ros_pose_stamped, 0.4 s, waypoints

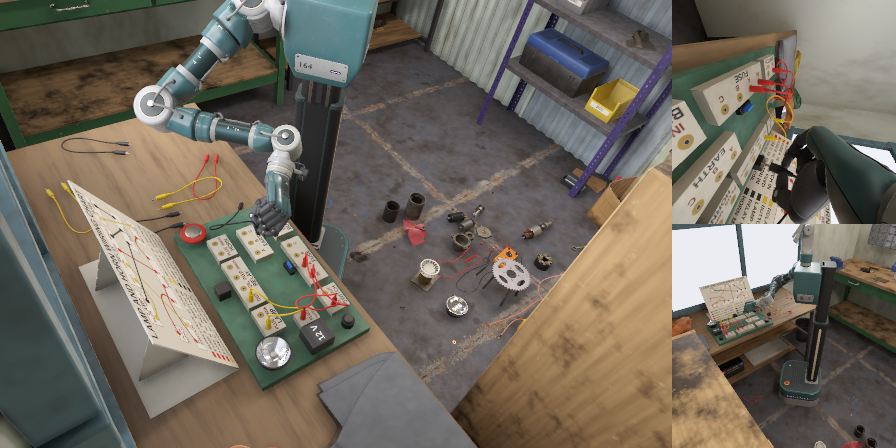R 484 -32 903, 60 -53 -60, 69 73 5, 1, tips 18 34 106, 19 55 108, 6 45 63, -10 43 56, -22 42 51. Base. Camera 1211 182 1791, -67 -3 -74, -19 97 14
pose: {position: {x: 0.4844, y: -0.0319, z: 0.9033}, orientation: {x: 0.341, y: 0.826, z: -0.145, w: 0.425}}
gripper: {position: 0.0006}
thumb: {thumb_x: 0.0179, thumb_y: 0.0343, thumb_z: 0.1064}
index: {index_x: 0.0190, index_y: 0.0551, index_z: 0.1078}
middle: {middle_x: 0.0063, middle_y: 0.0449, middle_z: 0.0627}
ring: {ring_x: -0.0104, ring_y: 0.0432, ring_z: 0.0560}
little: {little_x: -0.0219, little_y: 0.0421, little_z: 0.0511}
base: {forward: 0.0000, left: 0.0000, turn_left: 0.000}

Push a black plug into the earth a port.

pose: {position: {x: 0.4890, y: -0.0285, z: 0.8919}, orientation: {x: 0.357, y: 0.800, z: -0.155, w: 0.457}}
gripper: {position: 0.0000}
thumb: {thumb_x: 0.0181, thumb_y: 0.0386, thumb_z: 0.1042}
index: {index_x: 0.0197, index_y: 0.0509, index_z: 0.1056}
middle: {middle_x: 0.0063, middle_y: 0.0446, middle_z: 0.0633}
ring: {ring_x: -0.0107, ring_y: 0.0427, ring_z: 0.0556}
little: {little_x: -0.0215, little_y: 0.0420, little_z: 0.0511}
